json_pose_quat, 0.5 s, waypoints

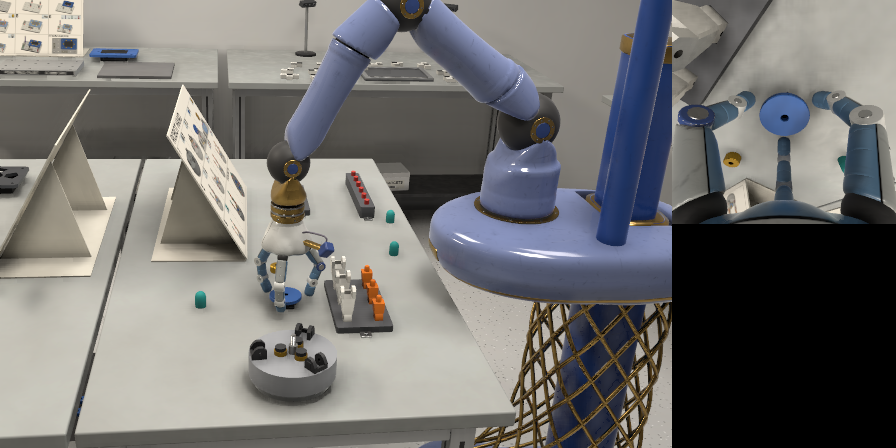R 503 59 844, 0 0 -100, 97 25 0, 73, tips 0 -45 146, 38 22 147, -38 22 147. Base. Camera 621 1336 1526, -15 -91 -39, -99 14 4
{"arm": {"position": [0.503, 0.059, 0.844], "rotation": [0.001, -0.612, -0.791, 0.000], "gripper": 0.073, "thumb": [0.000, -0.045, 0.146], "index": [0.038, 0.022, 0.147], "middle": [-0.038, 0.022, 0.147]}, "base": [0.000, 0.000, 0.000]}

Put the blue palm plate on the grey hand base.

{"arm": {"position": [0.504, 0.059, 0.844], "rotation": [0.000, -0.612, -0.791, 0.000], "gripper": 0.053, "thumb": [0.000, -0.038, 0.146], "index": [0.032, 0.018, 0.146], "middle": [-0.031, 0.018, 0.146]}}
